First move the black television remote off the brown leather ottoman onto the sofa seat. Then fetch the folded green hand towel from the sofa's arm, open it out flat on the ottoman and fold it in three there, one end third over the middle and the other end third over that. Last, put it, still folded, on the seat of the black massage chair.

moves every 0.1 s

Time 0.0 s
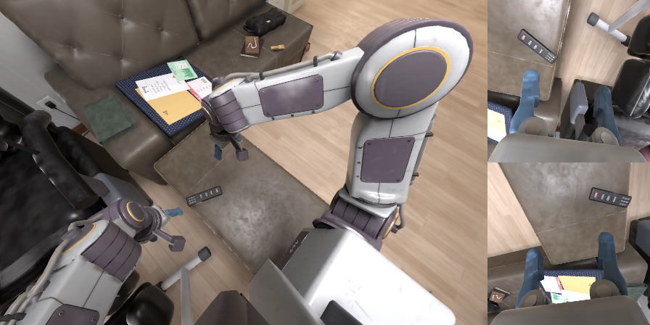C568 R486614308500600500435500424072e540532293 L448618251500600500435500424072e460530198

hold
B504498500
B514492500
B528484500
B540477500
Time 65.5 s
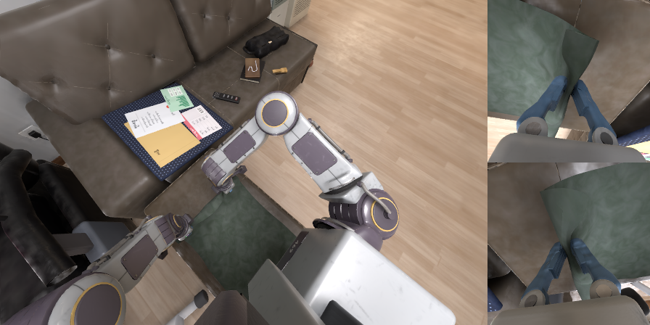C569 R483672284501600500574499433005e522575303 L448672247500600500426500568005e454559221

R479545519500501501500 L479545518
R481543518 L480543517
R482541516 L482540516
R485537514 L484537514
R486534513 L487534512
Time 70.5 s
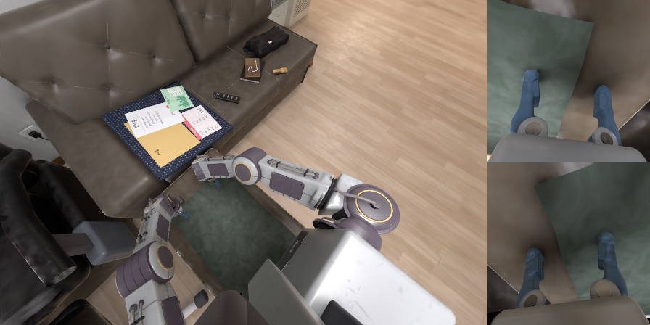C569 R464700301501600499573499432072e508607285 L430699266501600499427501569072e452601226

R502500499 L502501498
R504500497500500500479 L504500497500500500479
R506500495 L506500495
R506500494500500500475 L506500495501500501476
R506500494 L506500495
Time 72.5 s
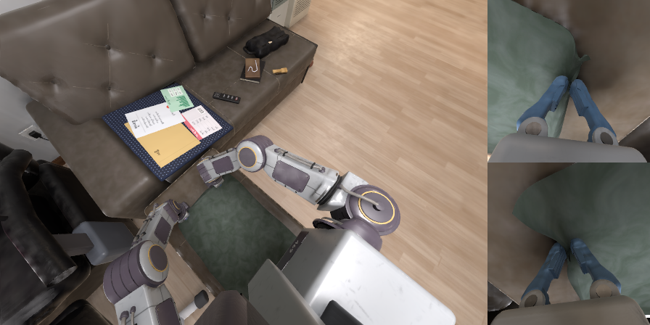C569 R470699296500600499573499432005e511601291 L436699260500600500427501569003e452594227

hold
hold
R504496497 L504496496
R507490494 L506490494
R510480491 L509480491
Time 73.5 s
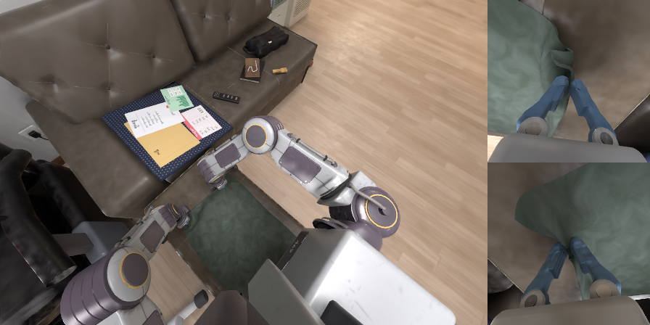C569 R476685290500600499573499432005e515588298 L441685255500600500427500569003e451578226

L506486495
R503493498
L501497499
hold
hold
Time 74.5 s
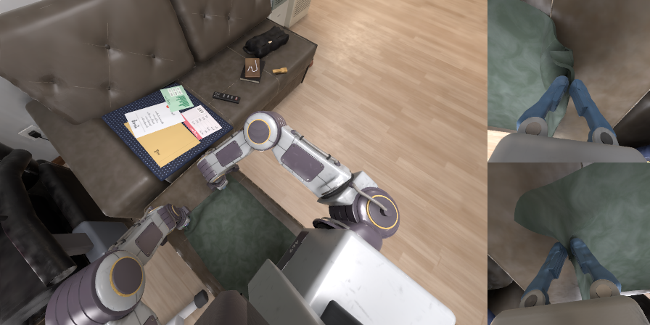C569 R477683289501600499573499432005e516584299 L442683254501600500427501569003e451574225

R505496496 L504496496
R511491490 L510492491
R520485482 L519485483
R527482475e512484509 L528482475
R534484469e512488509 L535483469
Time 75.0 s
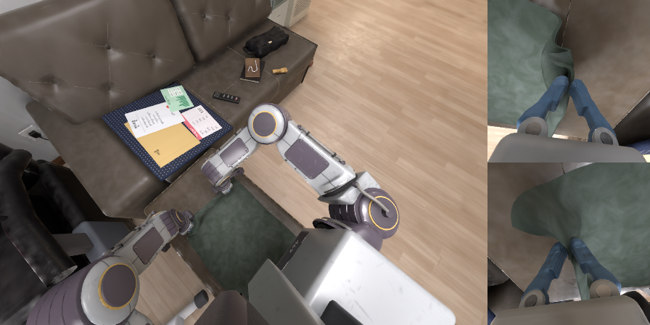C569 R483678284500600499573499432005e518581301 L448678248500600500427500568003e452568224

R539488465 L539488464
R541493462 L542494461e504485496
R542498461 L542498460e498493495
R541503461 L541503461e498502499
R540509463 L539508464e495511502
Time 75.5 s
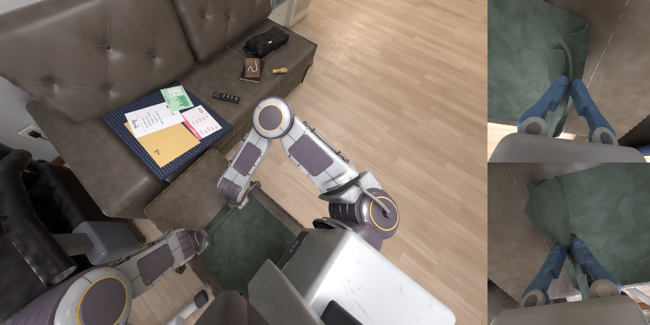C569 R499677269500600499573499432005e520579303 L464677233500600500427500568003e454562222

R535514468 L535514468e494520505
R530519473 L530519473e495527508
R524524477 L524525478e491534507
R521529481 L521528481e492539507
R519532483 L518532484e493543506
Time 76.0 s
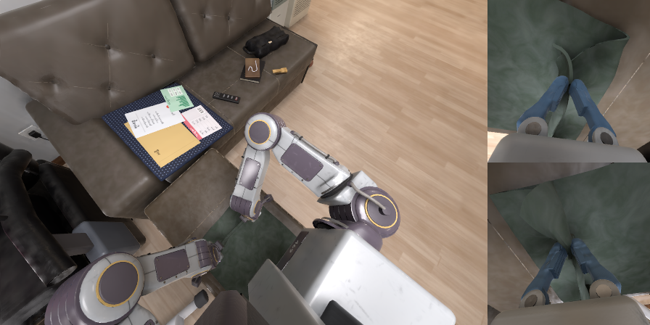C569 R509685259501600499573499432005e516587300 L475685223501600499427501568003e451573224

R517532485 L517532485e493546503
R514528487 L514529487e495541502
R511523490500500500511 L511523489500500500513
R507515494 L506514493
hold
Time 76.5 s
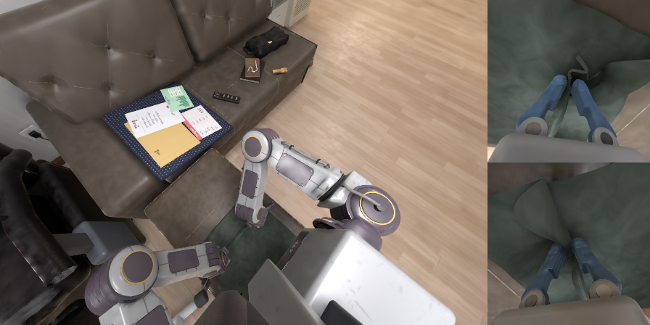C569 R513693258501600499574499433010e512596300 L479693222501600499426501567010e449585228

L501503499
hold
hold
R500500499500500500503 L501500500500500500504
R504500496 L504500497
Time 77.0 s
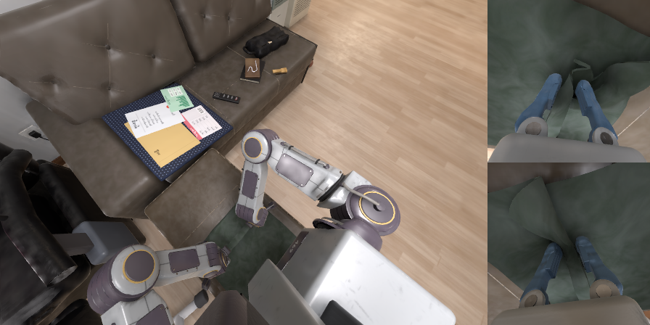C569 R513693258501600499574499433019e512597300 L479693222501600499426501567020e449586228

R508500493500500500506 L508500493500500500506
R513500488 L513500488e501509501
R517499484500500500507 L517499485500500500506e500513500
R518494483 L518494483e501511500
R516488485 L516488485e503502503
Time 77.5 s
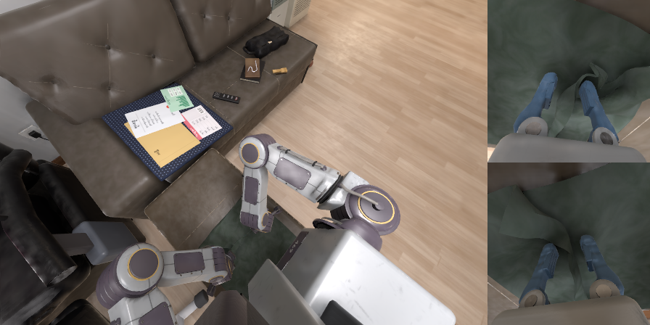C569 R520695249501600499573499432030e513601294 L485695214501600499427501568030e450592226

R511478493 L508479489e500489502
R505472502500500500517 L499472495500500500517
R501471513 L489471498
R499473520500500500529 L482473498500500500529
R500476526 L476476497
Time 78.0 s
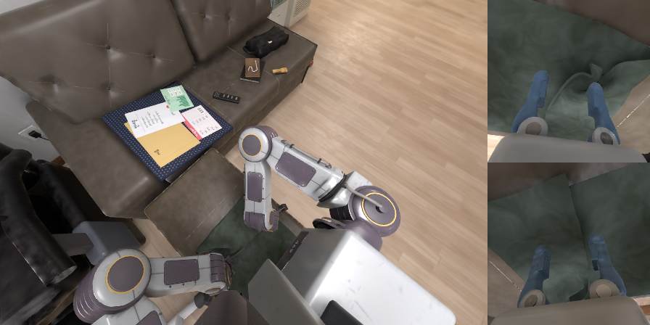C569 R522684251500600499573499432055e513594295 L484684211501600500427501568055e448584225

R500478529500500499521 L473478496500500500521
R500481527e525477525 L474481496
R500485523e523480520 L479485496
R500490514e516489513 L487490498
Re508494506 L494495499
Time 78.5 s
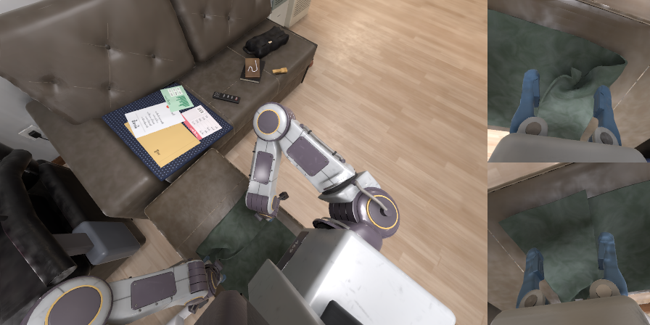C569 R522678261501600499573499432072e521584304 L475678210501600500427501568071e441574216

hold
hold
hold
hold
B496500500
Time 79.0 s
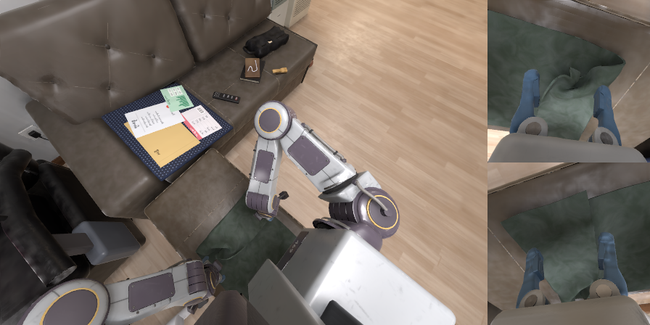C569 R522678261501600499573499432072e522584305 L475678210501600500427501568071e440573216

B487500500
B474500500
B460500500
B449501499
B440501499
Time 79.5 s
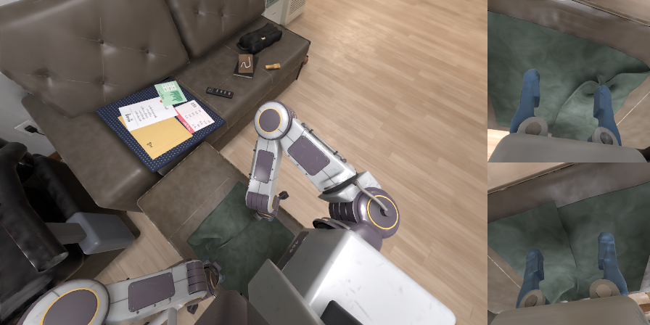C569 R520677263501600499574498432072e518583308 L473677212501600500427501568071e437572219

B435501499
B433501500
B435501500
B441500500
B449500499
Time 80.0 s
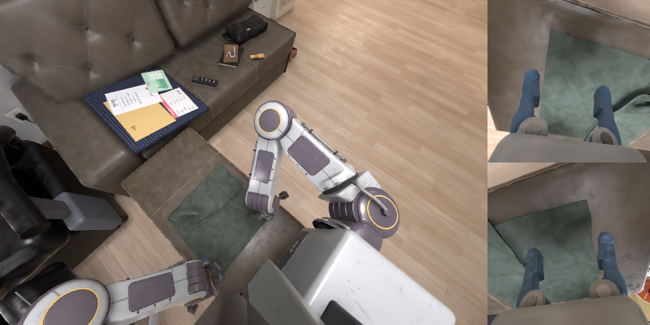C569 R521676261501600499573498432072e519583307 L474676210501600499427501568071e437572218

B460500499
B473501500
B487500500
hold
hold
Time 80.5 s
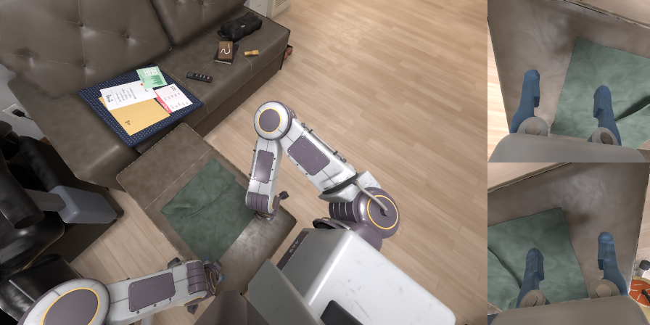C569 R520677264501600499573499432072e520583308 L473677213501600500427501568071e438573219

hold
R501500499
hold
hold
hold
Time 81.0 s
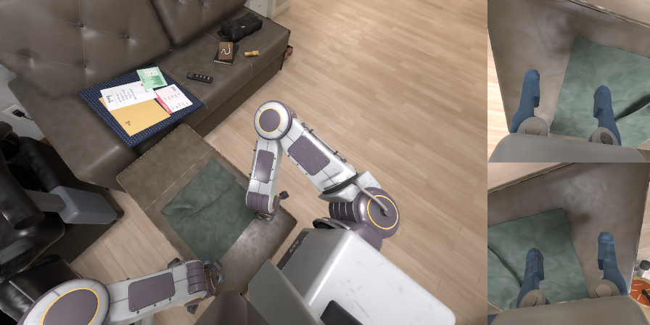C569 R520677264501600499573499432072e520583308 L473677213501600500427501568071e438573219

hold
L494500506500503500500
L487500514500507500496
L476500526500514500500
L467501536500519500491
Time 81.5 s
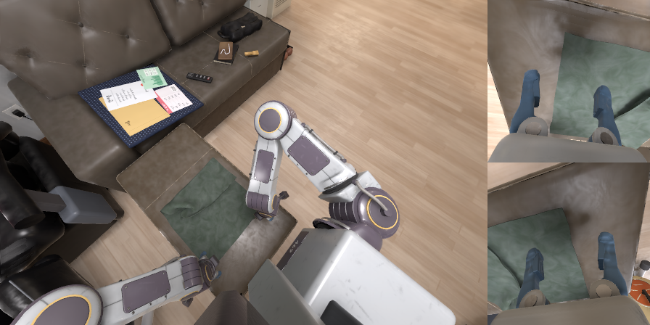C569 R520677264501600499573499432072e520583308 L468677218501600499433501574069e437571217

L459501545500524500500
L454501551500527500492
L451500554501529500500
L450500555501529500496
L449500555501529500500
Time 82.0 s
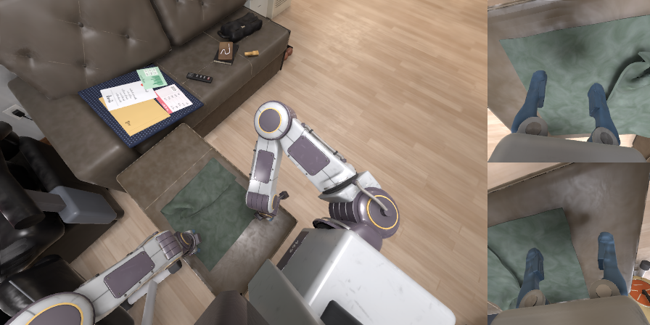C569 R520677264501600499573499432072e520583308 L450678238501600499465501594055e438568216

L450500555501529501497e507510512
L452501552501528501500
L457501547501525501500
L465501538501520501500
L475500528501515500500
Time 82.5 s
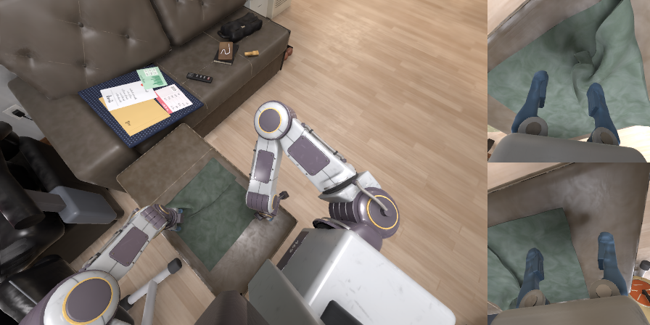C569 R520677264501600499573499432072e520583308 L433678257500600499499501600052e441573221

L486500517501509500500
L493500508500504500497
hold
hold
hold
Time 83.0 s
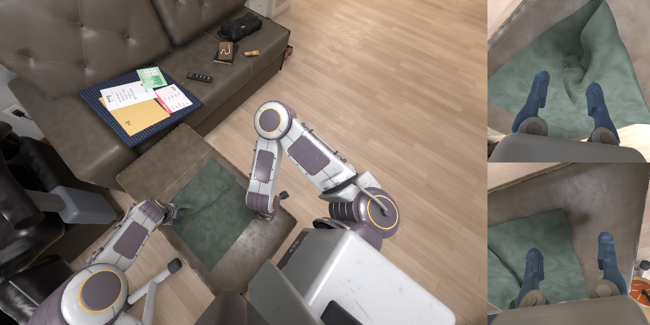C569 R520677264501600499573499432072e520583308 L430678260501600499504500600049e442575223

hold
hold
hold
L500502500500497500500
L499504500500492500497
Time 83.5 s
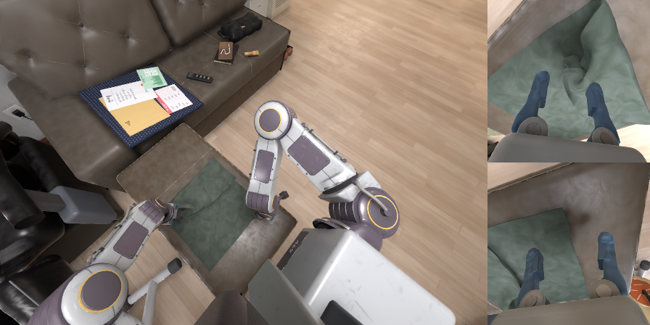C569 R520677264501600499573499432072e520583308 L431678260500600499503500600049e442575223

L498507500500485500500
L497509500500479501496
L496512500500472501500
L496514500500467501497
L496515500500464500500
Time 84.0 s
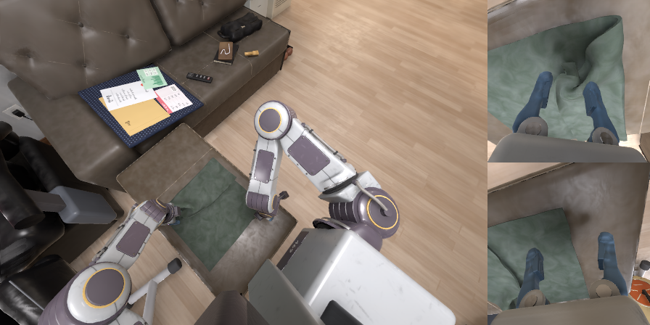C569 R520677264501600499573499432072e520583308 L429682260500600499470500595041e441579223

L496515500500465500500
L496518499500471500500
L497521500501478500500
L498525499
L499527500
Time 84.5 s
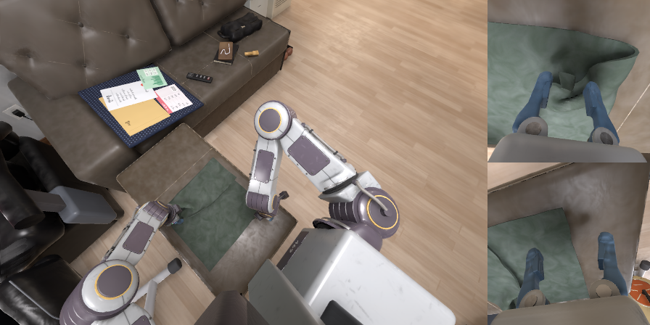C569 R520677264501600499573499432072e520583308 L428690260500600500440500580041e439588222

L500524500500498500500
L500520500500499501489
hold
L500506500
hold
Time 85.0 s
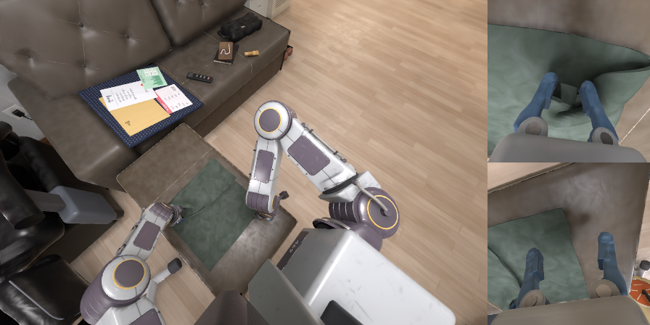C569 R520677264501600499573499432072e520583308 L428696260500600500439500579030e441594223

hold
hold
hold
hold
hold
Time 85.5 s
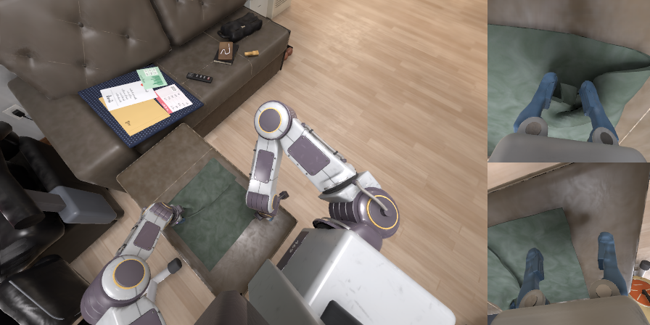C569 R520677264501600499573499432072e520583308 L428696260500600500439500579030e441594223

hold
hold
hold
hold
hold
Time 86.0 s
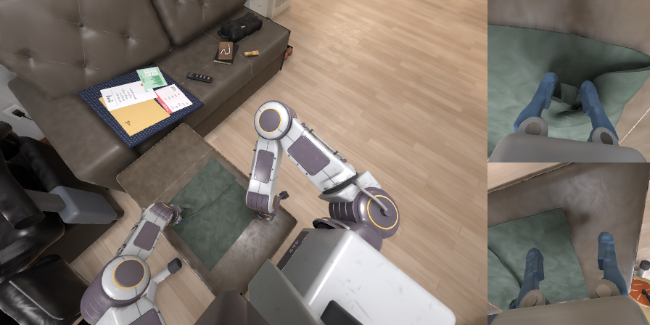C569 R520677264501600499573499432072e520583308 L428696260500600500439500579030e441594223

hold
hold
hold
hold
hold
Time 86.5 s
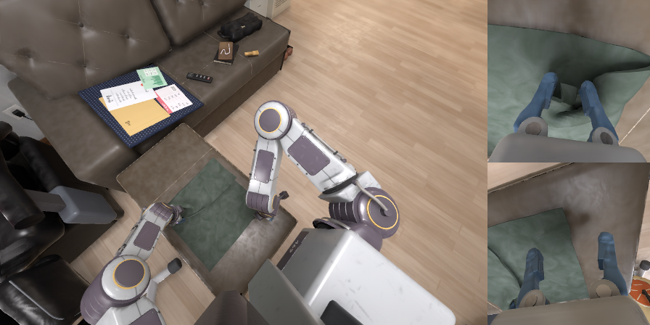C569 R520677264501600499573499432072e520583308 L428696260500600500439500579030e441594223

hold
hold
hold
hold
hold
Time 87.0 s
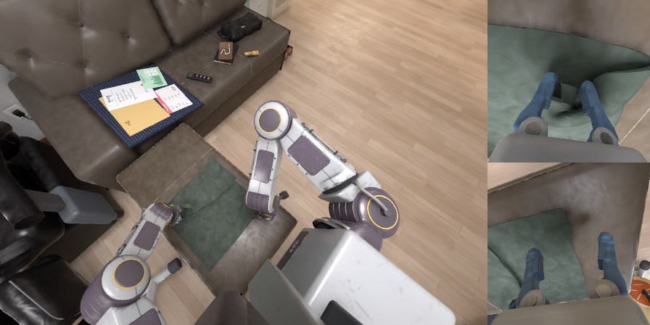C569 R520677264501600499573499432072e520583308 L428696260500600500439500579030e441594223

hold
hold
hold
hold
hold
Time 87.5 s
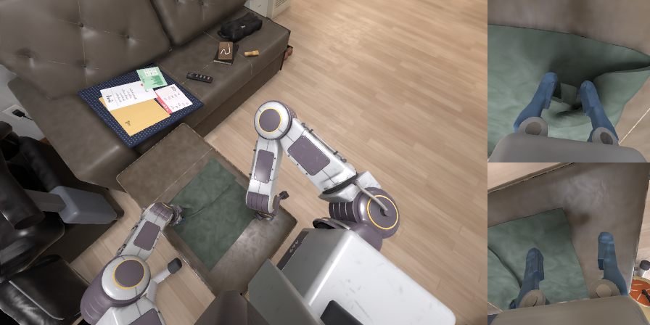C569 R520677264501600499573499432072e520583308 L428696260500600500439500579030e441594223

hold
hold
hold
hold
hold
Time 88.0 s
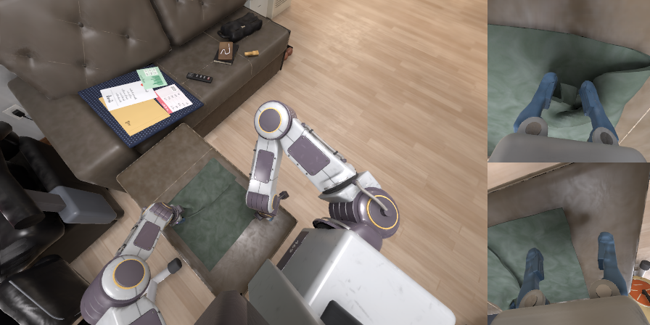C569 R520677264501600499573499432072e520583308 L428696260500600500439500579030e441594223

hold
hold
hold
hold
hold
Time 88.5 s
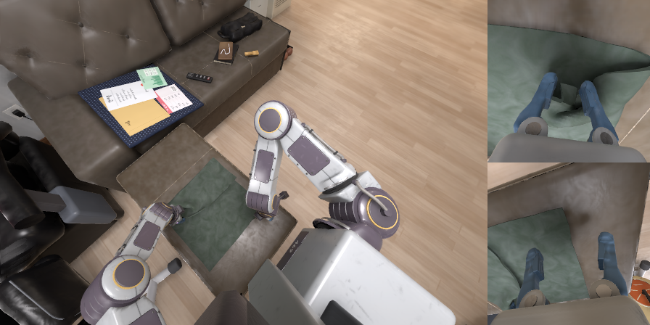C569 R520677264501600499573499432072e520583308 L428696260500600500439500579030e441594223

hold
hold
hold
hold
hold
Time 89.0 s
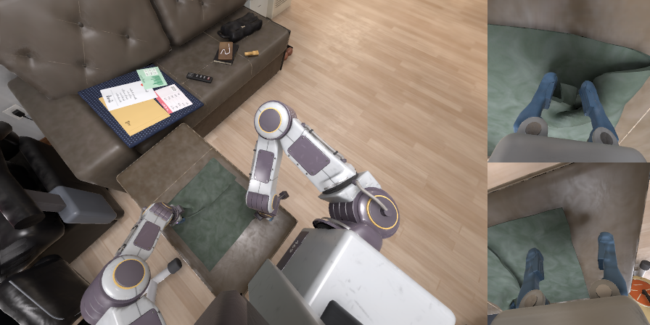C569 R520677264501600499573499432072e520583308 L428696260500600500439500579030e441594223

hold
hold
hold
hold
hold
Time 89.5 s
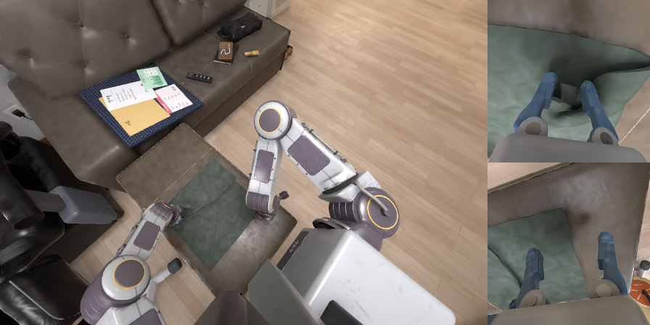C569 R520677264501600499573499432072e520583308 L428696260500600500439500579030e441594223

hold
L500500500500500500490
hold
hold
hold
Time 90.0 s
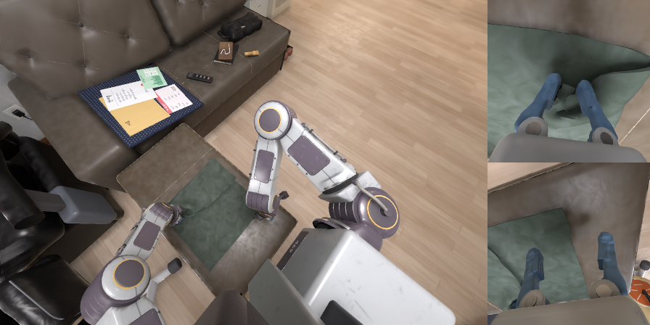C569 R520677264501600499573499432072e520583308 L428696260500600500439500579021e441594223

L500500500500500500497
hold
L500500500500500500490
hold
hold
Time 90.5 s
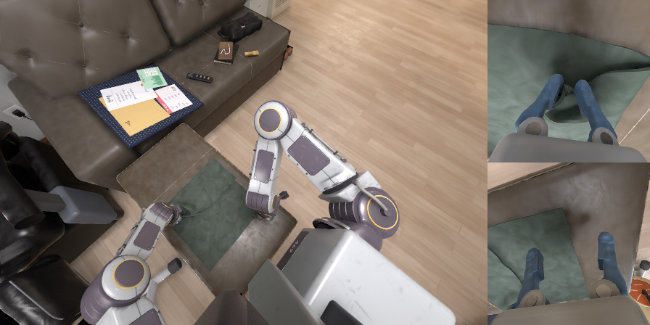C569 R520677264501600499573499432072e520583308 L428696260500600500439500579014e441594223

hold
L500500500500500500494
hold
L500500500500500500494
L500500500500500500494
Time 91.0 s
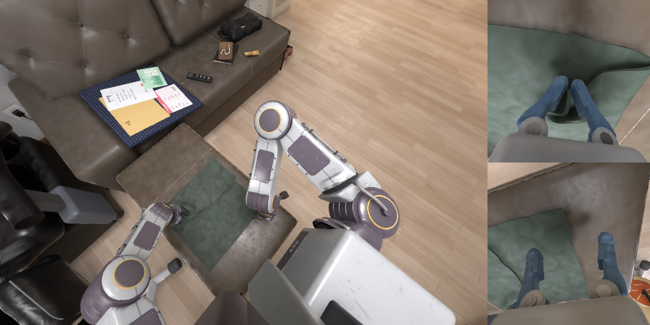C569 R520677264501600499573499432072e520583308 L428696260500600500439500579003e441594223

hold
hold
hold
hold
hold
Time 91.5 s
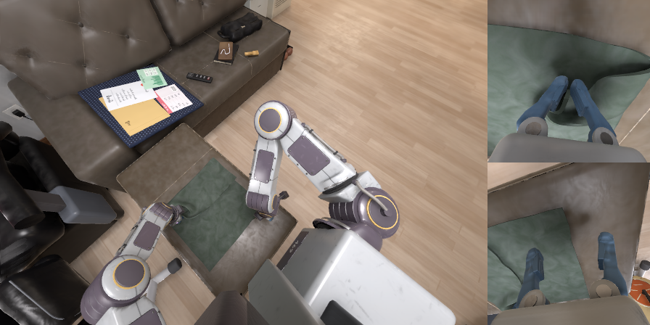C569 R520677264501600499573499432072e520583308 L428696260500600500439500579003e441594223

hold
hold
hold
hold
hold
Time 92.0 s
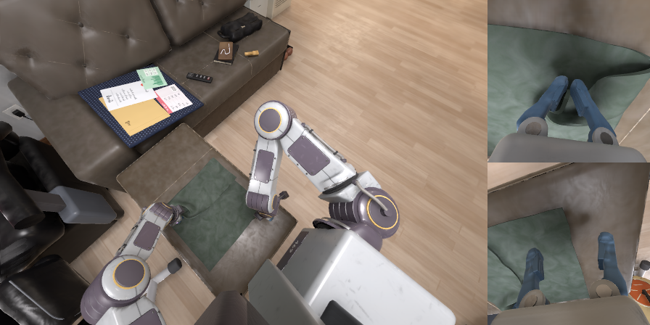C569 R520677264501600499573499432072e520583308 L428696260500600500439500579003e441594223

hold
hold
hold
hold
hold
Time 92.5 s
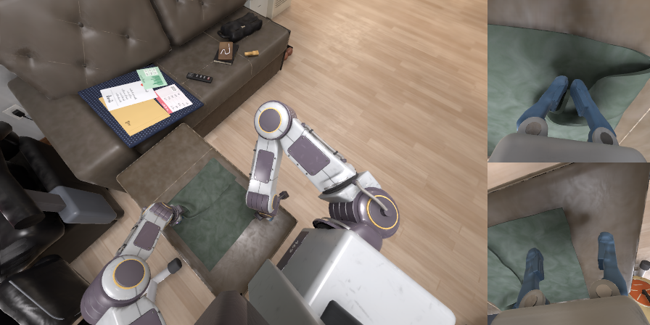C569 R520677264501600499573499432072e520583308 L428696260500600500439500579003e441594223

hold
hold
hold
hold
hold
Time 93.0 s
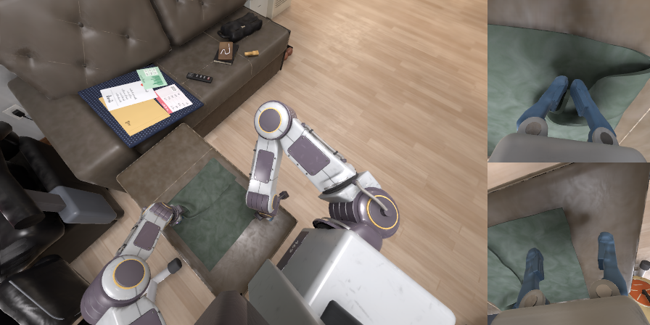C569 R520677264501600499573499432072e520583308 L428696260500600500439500579003e441594223

hold
hold
hold
hold
hold
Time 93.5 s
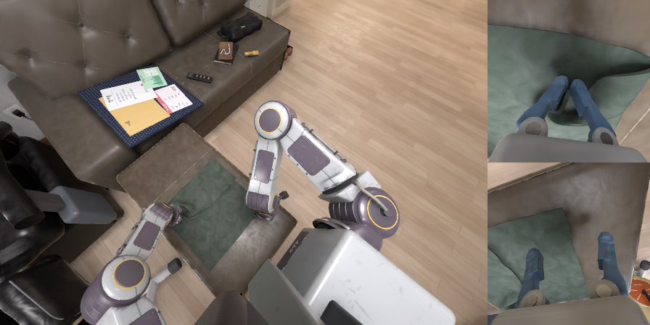C569 R520677264501600499573499432072e520583308 L428696260500600500439500579003e441594223

hold
hold
hold
hold
hold
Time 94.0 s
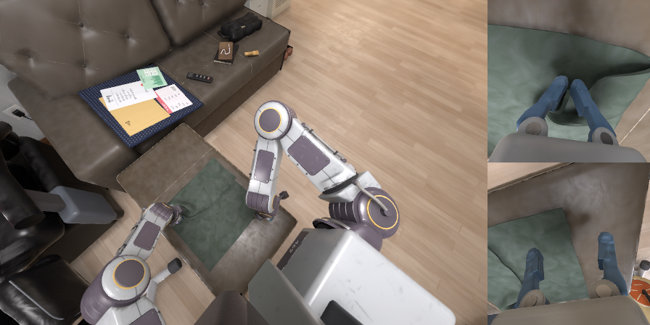C569 R520677264501600499573499432072e520583308 L428696260500600500439500579003e441594223

hold
hold
hold
hold
hold
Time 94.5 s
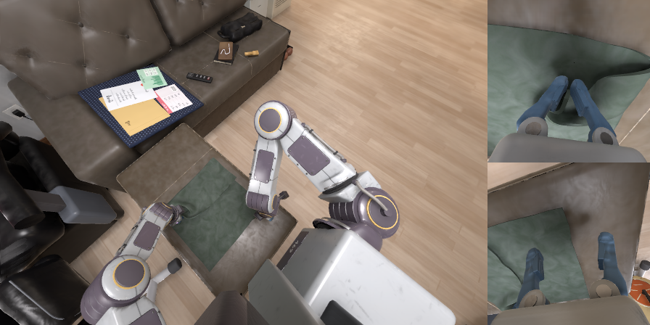C569 R520677264501600499573499432072e520583308 L428696260500600500439500579003e441594223

hold
hold
hold
hold
hold
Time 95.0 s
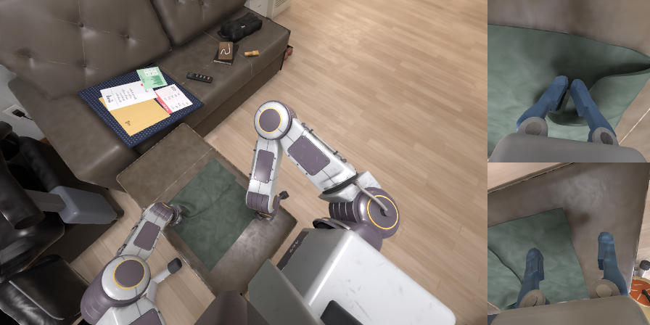C569 R520677264501600499573499432072e520583308 L428696260500600500439500579003e441594223

hold
hold
hold
hold
hold
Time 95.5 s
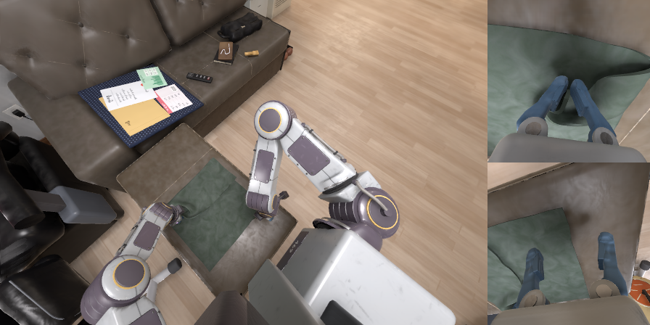C569 R520677264501600499573499432072e520583308 L428696260500600500439500579003e441594223

hold
hold
hold
hold
hold
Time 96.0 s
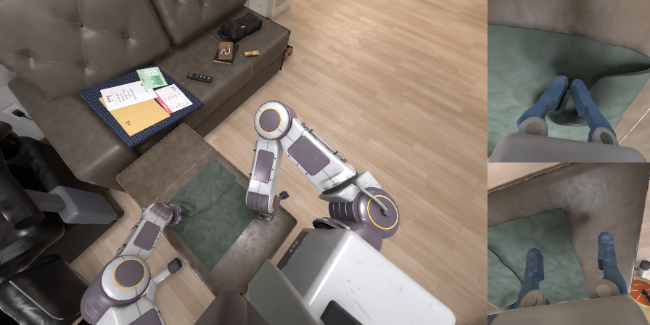C569 R520677264501600499573499432072e520583308 L428696260500600500439500579003e441594223

hold
hold
L500499499
L502495494
L503491488e489488492
